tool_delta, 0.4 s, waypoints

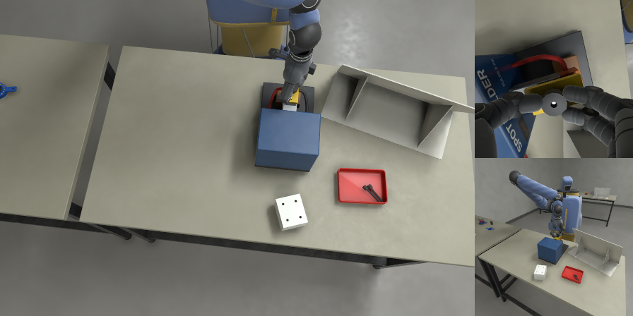R 158 1032 578, 0 100 -1, 46 1 89, 24, tips 0 -25 159, 15 20 160, -15 21 160. Base. Camera 1192, -1 95 32, 100 1 0

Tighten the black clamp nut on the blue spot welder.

R500500500500500590486t500508497i500493497m500492497 B500500500
